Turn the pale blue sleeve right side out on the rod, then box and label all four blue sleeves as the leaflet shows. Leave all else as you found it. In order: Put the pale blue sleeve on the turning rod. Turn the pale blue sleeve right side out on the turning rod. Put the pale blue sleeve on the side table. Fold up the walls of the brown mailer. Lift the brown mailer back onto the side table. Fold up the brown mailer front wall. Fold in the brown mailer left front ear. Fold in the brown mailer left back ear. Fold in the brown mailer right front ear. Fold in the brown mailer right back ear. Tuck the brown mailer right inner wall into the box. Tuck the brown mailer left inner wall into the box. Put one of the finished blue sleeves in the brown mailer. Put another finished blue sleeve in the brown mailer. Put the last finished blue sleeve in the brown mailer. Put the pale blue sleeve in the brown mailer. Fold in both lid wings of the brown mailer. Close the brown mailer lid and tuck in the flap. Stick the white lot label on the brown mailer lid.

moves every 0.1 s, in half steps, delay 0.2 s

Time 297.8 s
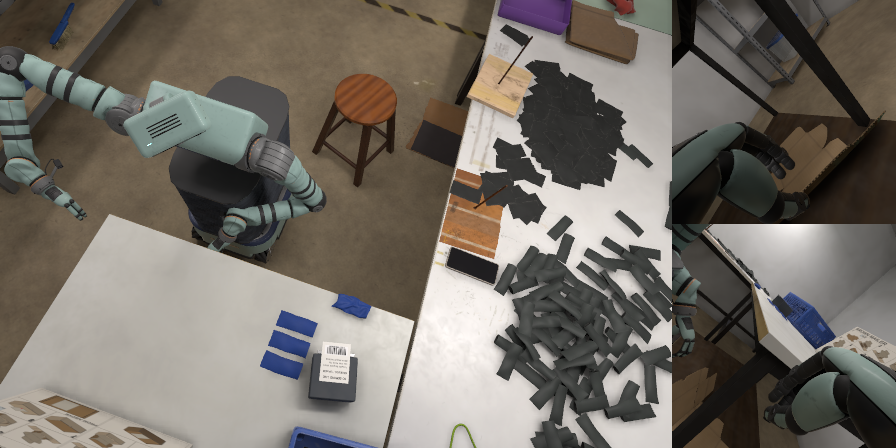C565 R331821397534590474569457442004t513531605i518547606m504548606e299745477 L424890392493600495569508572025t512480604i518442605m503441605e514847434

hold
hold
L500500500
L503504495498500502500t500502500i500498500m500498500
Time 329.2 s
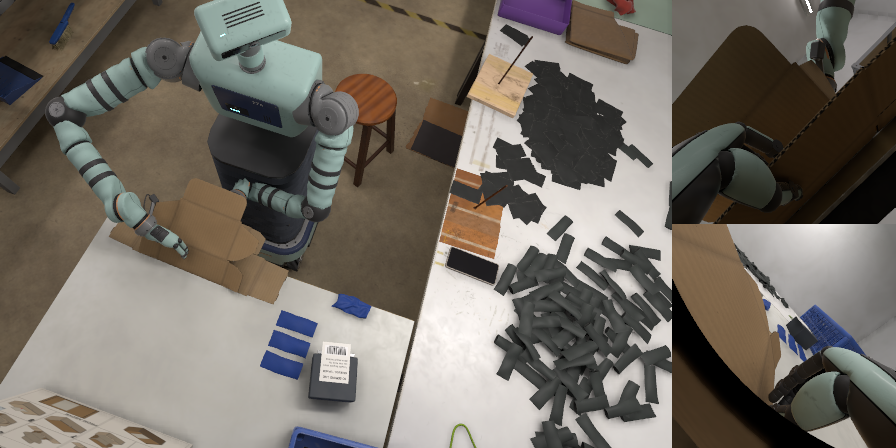C565 R418801362527595482580467449003t513532604i518547606m504548606e344744435 L434811386464526410510597524000t511469605i522460603m502459605e513794400

Rt508492501
hold
Rt507492501
hold
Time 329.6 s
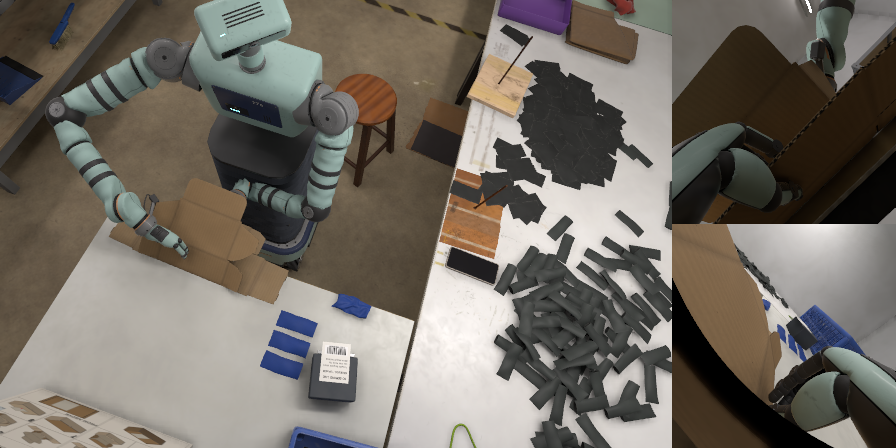C565 R418801362527594482580467449003t514531604i518547606m504548606e344744435 L434811386464526410510597524000t511469605i522460603m502459605e513794400

hold
hold
R503504505499488496500
R501504504497474493500t506492502
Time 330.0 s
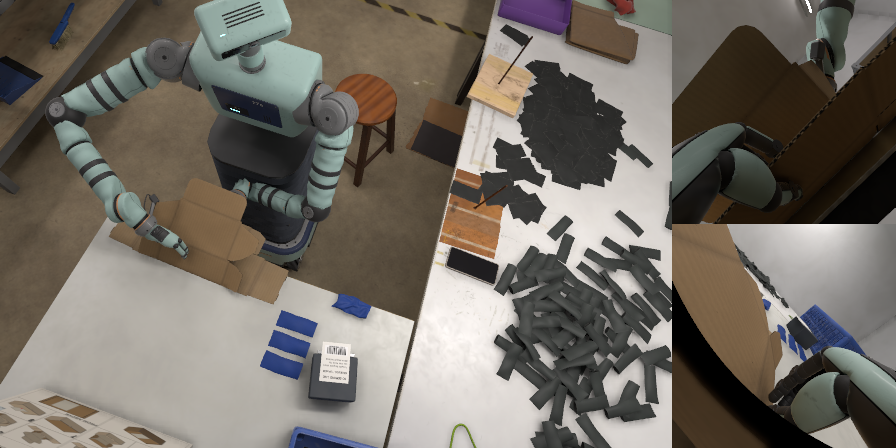C565 R418801362527595482580467449004t514531604i518547606m504548606e345744435 L434811386464526410510597524000t511469605i522460603m502459605e513794400

R501504504498468491500
R501504504498468489500
R502504502496468489500
R502502502496470489500
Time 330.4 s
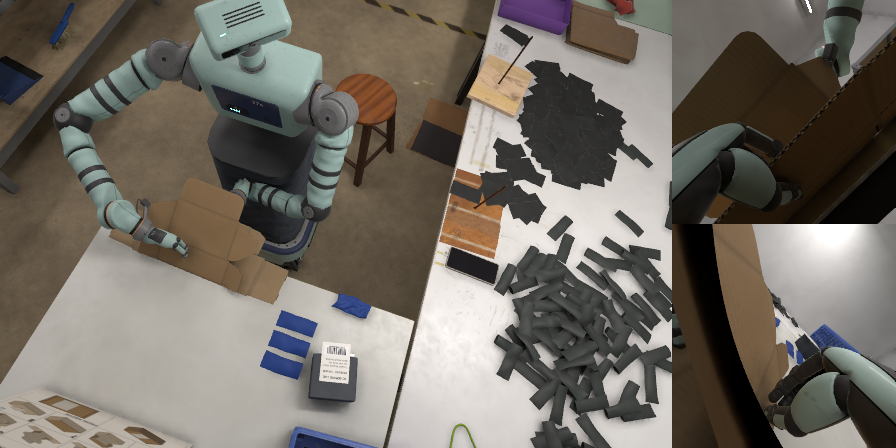C565 R418801363536592487587462468004t514531604i518547606m504548606e347751435 L434811386464526410510597524000t511469605i522460603m502459605e513794400

R502502502499482494500t504493503
R502504502500494498500
Rt503493502
Rt502493501
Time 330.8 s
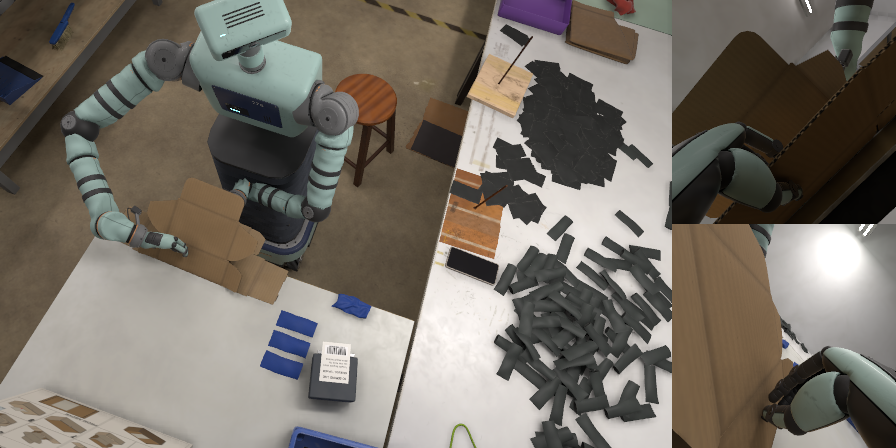C565 R418801363542590491588457481004t515531605i518547606m504548606e350754433 L434811386464526411510597524000t511469605i522460603m502459605e513794400

Lt504473487i495510495m503510494
Rt501493501
R500502502
R487496495t501493501 L499500494
R474490486t500493501 L497500487
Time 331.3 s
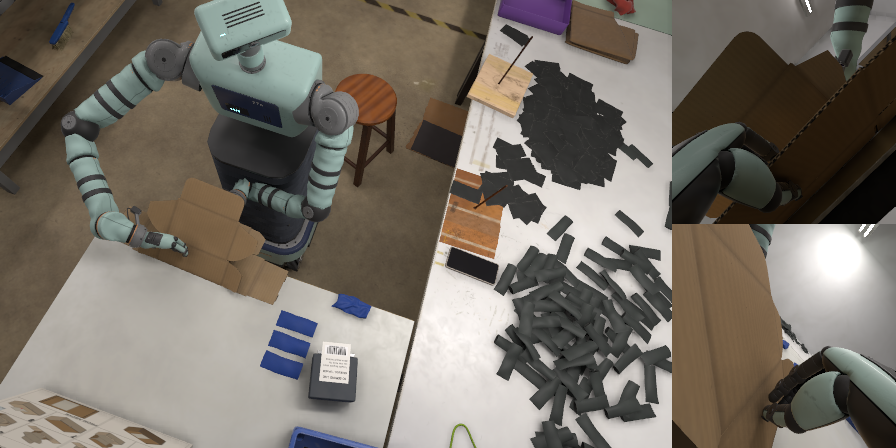C565 R418801363542590491588457481004t515531605i518547606m504548606e350754433 L434811386464526411510597524000t510469604i515459603m501458605e513794400

R467486483501504496500 L495500483e502500498
R463486484504506493500t500498501 L495502485t505474488i502512494e503502503
R460490485504510489500 L498502491
R458492485506514483500t501501500 L501502496
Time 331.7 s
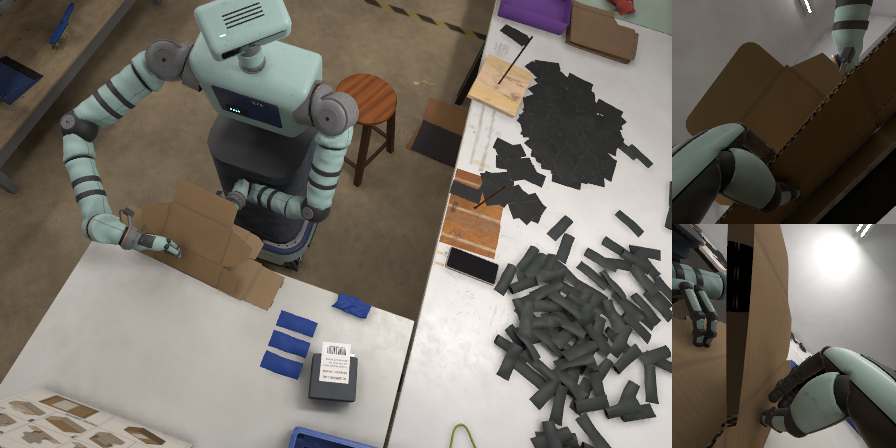C565 R411799360544589491587455479009t513526606i518547606m504548606e349753432 L433811383463526411510597524000t509469604i515459603m501458605e513794400

R460496485507514477500t500504499 L502502498
R466498485508514471500t499505499
R474502486509514467500t499504499 L502502498
R478504489509512467500t499503499 Lt503474488
